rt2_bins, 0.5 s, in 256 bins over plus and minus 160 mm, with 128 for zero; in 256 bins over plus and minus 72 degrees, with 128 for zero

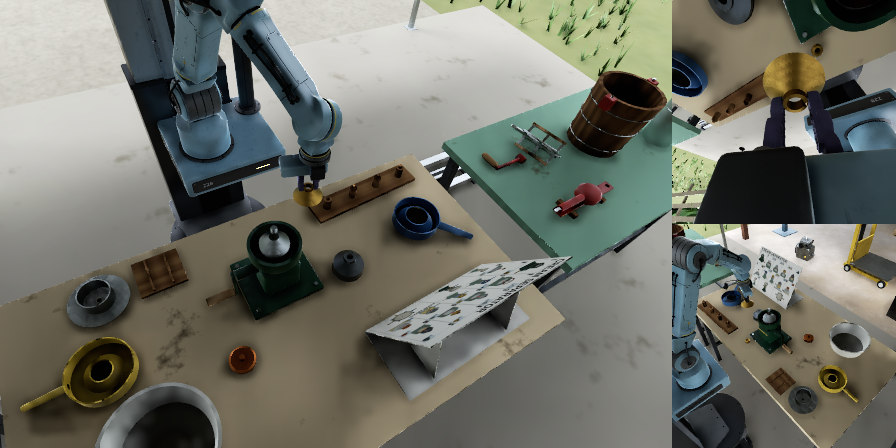R 485 139 267, 0 1 -100, -29 -96 -1, 24. Base. Camera 1032 -191 973, -48 36 -80, 50 86 9

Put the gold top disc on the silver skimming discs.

0 169 49 150 128 129 49 202 128 128 128
